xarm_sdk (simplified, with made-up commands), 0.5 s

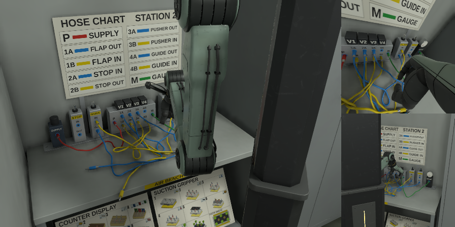R 318 -396 120, 22 15 -96, 6 -99 -14, 5, tips 22 39 129, 24 74 131, 8 53 89, -14 49 80. Base. Camera -57 642 733, 28 -84 -46, -95 -32 0
arm.set_servo_cartesian([317.8, -396.0, 119.7, -171.8, -13.3, 1.3])
arm.set_gripper_position(36)
arm.move_thumb(21.8, 39.4, 128.6)
arm.move_index(23.9, 74.0, 130.9)
arm.move_middle(8.2, 52.6, 89.5)
arm.move_ring(-13.5, 48.8, 79.5)
base.move(0.0, 0.0, 0.0)

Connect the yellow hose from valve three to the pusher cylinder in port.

arm.set_servo_cartesian([249.7, -363.9, 79.0, -173.7, -12.3, 23.7])
arm.set_gripper_position(37)
arm.move_thumb(21.9, 39.4, 128.6)
arm.move_index(24.1, 74.4, 130.8)
arm.move_middle(8.2, 52.6, 89.6)
arm.move_ring(-13.5, 48.9, 79.0)
base.move(-0.1, 0.0, 0.0)
